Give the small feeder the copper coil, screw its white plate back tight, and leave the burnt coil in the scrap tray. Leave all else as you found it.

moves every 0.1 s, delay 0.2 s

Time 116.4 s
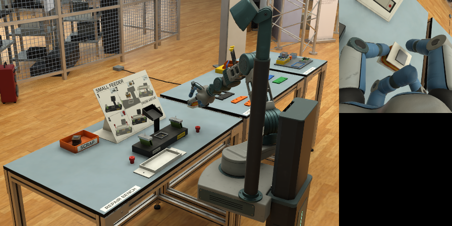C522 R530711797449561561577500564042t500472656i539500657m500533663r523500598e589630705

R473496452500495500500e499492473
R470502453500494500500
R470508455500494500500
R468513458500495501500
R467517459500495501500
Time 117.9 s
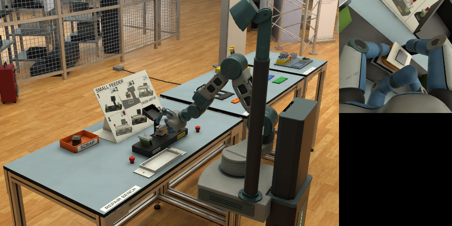C522 R489728749437560549562501578042t500472656i539500657m500533663r523500598e567631695

hold
R500500498503503499500
R500500496505505498500
R499501495504503498500
R500502498
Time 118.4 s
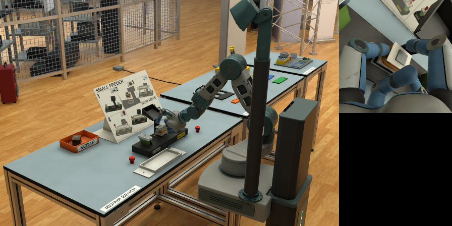C522 R489728748440559553565497576042t500472655i539500657m500533663r523500598e565631693

R501502501
R500503500
R500504500
R500506500
R500507500
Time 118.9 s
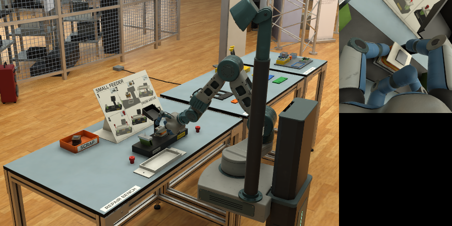C522 R489730748441559555565496576042t500472655i539500657m500533663r523500598e563632692

R500506499
R500503499
hold
hold
Rt500486500m500506500
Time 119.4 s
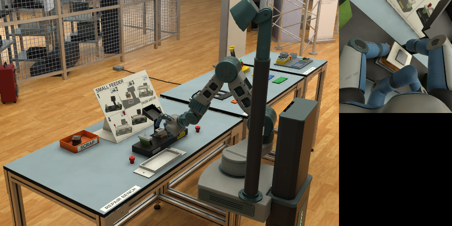C522 R489732748441559555565495575042t500472655i539500657m500533663r523500598e561634693

Rt500474499m500516499
Rt500475499m500515499
R500501500t500483500m500514499
Rt500500502m500505498
Rt500505502m500501497
Rt500507502m500498497
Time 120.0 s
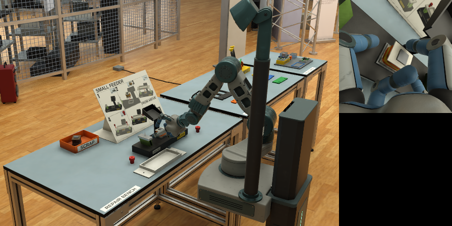C522 R489733748441559555565495576084t500446655i539500657m500548662r523500598e561634693

Rm500499497
hold
Rm500500499
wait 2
R506491495
R511481489501499498500
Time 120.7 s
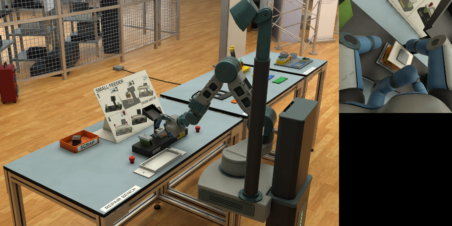C522 R489733748441559555565496576076t500453657i539500657m500547658r523500598e561634693

R511475481503494491500
R507476475505488482500
R500483470506479473500
R496490466507472467500
R493495464506467465500
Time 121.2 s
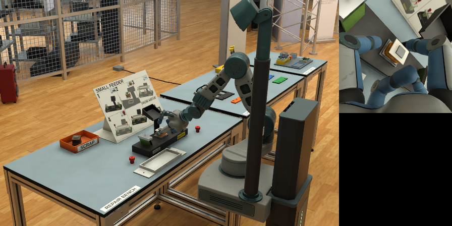C522 R494723739445566551553481582076t500453657i539500657m500547658r523500598e572625687

R493497463504465466500
R493499463502463468500
R493501463500462470500
R493504464498460472500
R494506466496458475500
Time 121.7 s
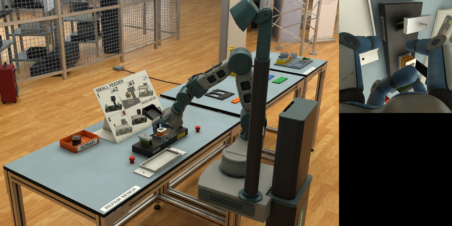C522 R491722720467589530478461590076t500453657i539500657m500547658r523500598e569623688

R494510468493458477500
R494514471492459480500e466510506
R495516478492465484500
R498514485492474489500
R498508492495486495500
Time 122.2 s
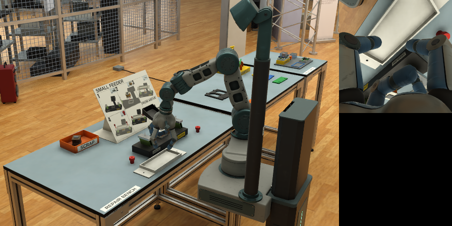C522 R489727702493600506413491549076t500453657i539500657m500547658r523500598e554626691

hold
hold
hold
hold
Rt500488500i565500494m500512500r458500556
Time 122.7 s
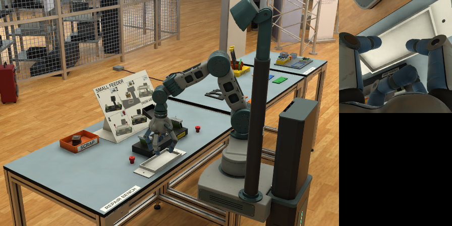C522 R489730699499600500405499533076t500453657i539500657m500547658r523500598e551627692

Rt500476500i583500482m500524500r378500557
Rt500470500m500532500r358500532
Rt500468500i530500487m500533500r392500498
Ri510500493
Ri507500494r484500490
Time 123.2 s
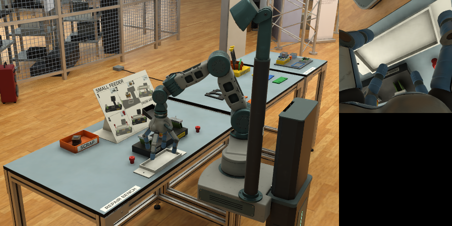C522 R489730699499600500406499533127t500426658i615500645m500572659r411500660e551627692

Rt500494499m500508499r487500490
Ri504500496
hold
R500505500t500513500m500488500
R500513500500500499500t500513500m500488500
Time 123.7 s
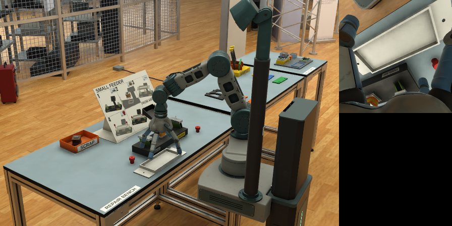C522 R489730699499600500406499533160t500407657i624500638m500593658r378500640e551627692

R500518500t500511500m500489500
R500519499m500497499
R500517499t500504501m500496501
R500515500t500513501i497500503m500483502r502500502
R500514500t500505500i500500501m500493501r501500500
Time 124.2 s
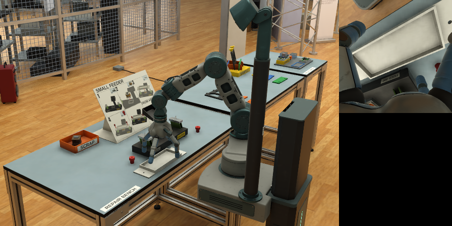C522 R489737699500600500406500533142t500420658i624500638m500581658r376500638e546629692

R500514500t500496499i501500500m500502499r499500499
R500510500r499500499
R500505500
Rm500503499
hold
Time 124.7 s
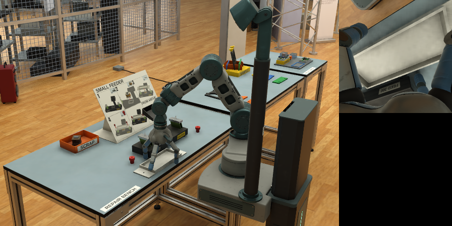C522 R489744699500600500406500533137t500421657i624500638m500577658r376500638e543631693

hold
Rt500512500m500489500
Rm500488500
Rt500512500m500488500
Rt500512500m500488500
Rt500512500m500488500
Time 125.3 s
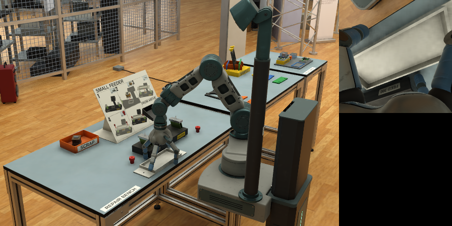C522 R489744699500600500406500533120t500431657i624500638m500570658r376500638e543631693

Rt500512500m500488500
Rt500510500m500488500
Rt500505500m500495500
Rt500507499m500488499
Rt500526494i497500503m500461489r504500504
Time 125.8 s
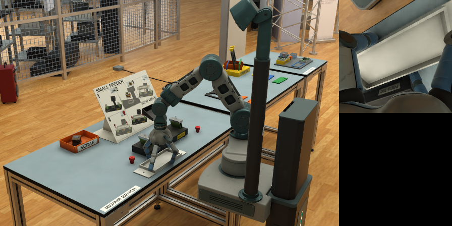C522 R489744699500600500406500533091t500446658i624500638m500556658r376500638e543631693

Rt500542484i494500506m500440471r507500506
Rt500546480i493500506m500434463
R501493501t500546480i492500506m500434462r507500505
R502480502t500543482i493500506m500435464r507500505
R507470510t500542483i493500505m500436466r507500505
R517466522t500541484i493500505m500437467r507500505
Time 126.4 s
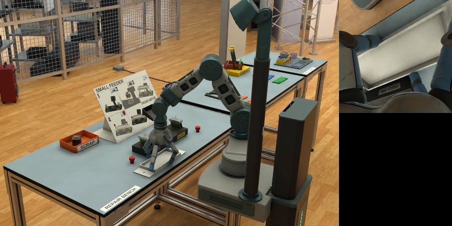C522 R489742699500600500406500533086t500450656i616500645m500554658r384500645e545630693

R522467534501501500500t500540485i494500504m500438469r507500505
R520469541i493500505m500439469r507500505
R511471544t500539485r507500505
R502473547501501499500i494500504m500439470
R496476549i496500502r505500503
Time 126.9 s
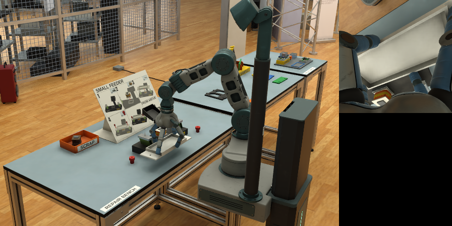C522 R497726715499600501406499534086t500450656i613500648m500554658r389500648e558625696

R491478549502501499500t500539486r502500502e490507515
R488481548i495500503e486510517
R486486544i493500505r504500503
R484494535r502500502
R484503523
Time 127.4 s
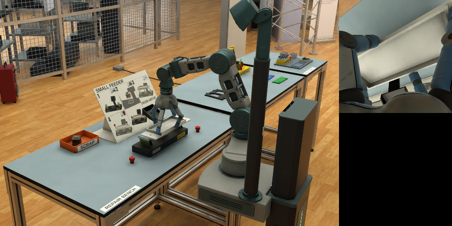C522 R494714740501600502406500534086t500449656i613500647m500554658r389500649e552629705

R488506511
Ri494500504m500440471
R498500500
R500499499501500501500
hold
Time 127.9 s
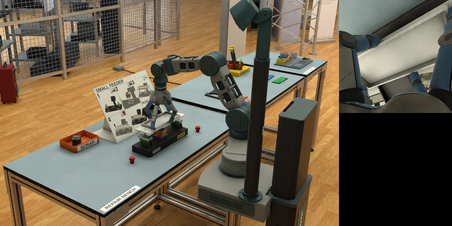C522 R488715749501600502406500535086t500449656i613500648m500554658r389500649e546632709

hold
R500500501500501500500
hold
R500501501
R500501500
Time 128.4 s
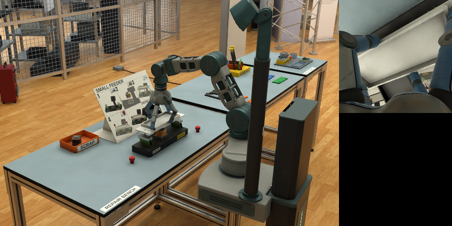C522 R488715749500600503406499535086t500449656i613500648m500554658r389500649e546632709

R500502500
R500503500
R501504500
R501506500
R500507500
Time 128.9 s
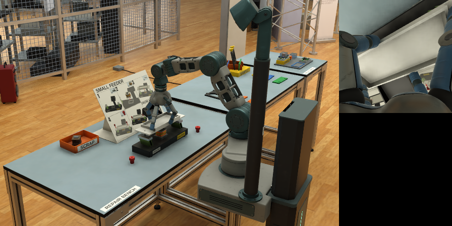C522 R488717749500600503406499535086t500449656i613500648m500554658r389500649e546632709

R500508500
R500508500
R500506499
R500503499
hold
